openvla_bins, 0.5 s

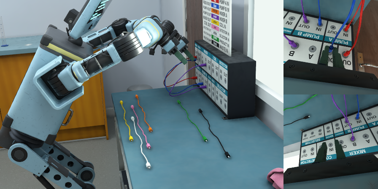R 198 -158 1902, 69 69 22, 1 -31 95, 24. L 261 -190 2110, 68 67 31, -11 -32 94, 13. Base. Camera 1540, -6 -95 -32

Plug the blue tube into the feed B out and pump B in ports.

128 128 128 128 128 128 55 145 127 130 128 128 128 0 128 128 128
